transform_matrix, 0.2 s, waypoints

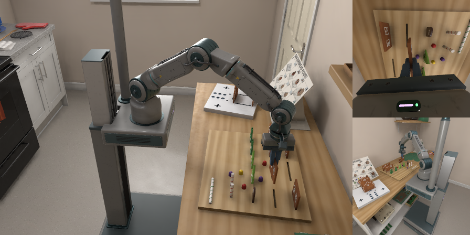R 615 -294 161, 0 0 -100, -100 -5 0, 6. Base. Camera 359 -1272 984, -10 83 -55, 99 11 -1
matrix: 0.053 -0.999 0.005 0.615 -0.999 -0.053 -0.003 -0.294 0.003 -0.004 -1.000 0.161; gripper: 0.006
base: 0.000 0.000 0.000

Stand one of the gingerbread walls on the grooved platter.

matrix: 0.131 -0.991 -0.004 0.608 -0.991 -0.131 0.003 -0.263 -0.004 0.003 -1.000 0.194; gripper: 0.004
